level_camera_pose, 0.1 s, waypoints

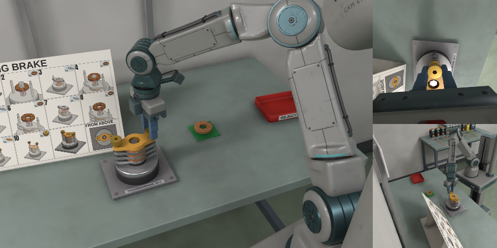R -103 670 837, 0 100 0, 52 0 -85, 28. Camera 1657, -1 61 79, 100 1 0
R474668459500600500552500415028

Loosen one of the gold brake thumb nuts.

R475667459500600500588500453000
